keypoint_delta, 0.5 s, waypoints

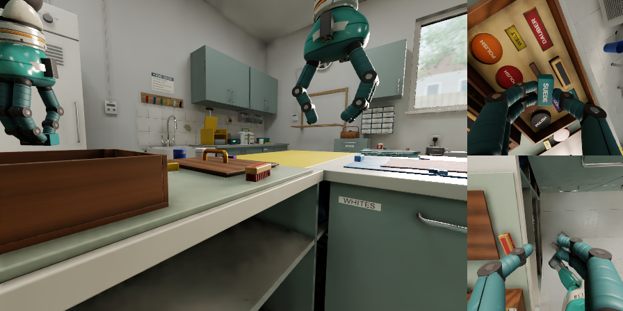R 158 -44 298, 0 100 1, 74 0 -67, 37, tips 0 -28 146, 12 26 146, -12 26 146. L -370 -14 345, -5 99 16, -20 -16 97, 20, tips 0 19 145, 12 -18 146, -12 -18 146. Base. Camera 943, 0 9 100, 100 0 0

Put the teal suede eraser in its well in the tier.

R501500500502500496495500502t500500500i500499500m500500500 L543507595473500476489497516t500492497i500506498m500507498 B500500500
